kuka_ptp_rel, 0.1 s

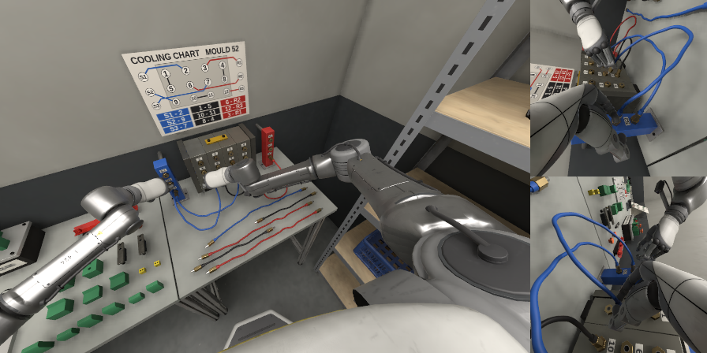R joints 61 38 -91 89 -1 -15 23, 700 25 123, 70 11 -70, -8 99 8, 0, tips 18 40 122, 19 62 124, 7 48 69, -12 46 61. L joints 27 49 -43 111 29 -45 -23, 683 234 151, 62 22 -76, -34 94 -1, 11, tips 16 -31 122, 18 -71 124, 7 -47 81, -11 -43 71. Torso joints 874. Base. Camera 133 -24 713, 65 -22 -73, -32 -95 0

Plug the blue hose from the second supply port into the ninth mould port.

R: PTP_REL {A1 0.64, A2 -0.65, A3 -0.97, A4 -1.02, A5 0.93, A6 0.88, A7 -0.02}
L: PTP_REL {A1 -1.21, A2 -0.45, A3 0.84, A4 -0.25, A5 -1.79, A6 -0.33, A7 1.29}
L: GRIP(10.8)
